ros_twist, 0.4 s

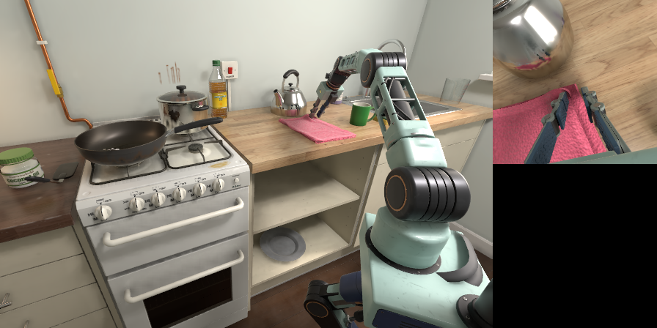R 308 -747 933, 32 -42 -85, -80 -60 0, 29. Camera 221 499 1287, 31 -83 -47, -94 -35 0

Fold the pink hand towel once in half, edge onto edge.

twist: {linear: {x: -0.007, y: -0.003, z: 0.070}, angular: {x: 0.02, y: 0.02, z: 0.00}}
gripper: {position: 0.029}
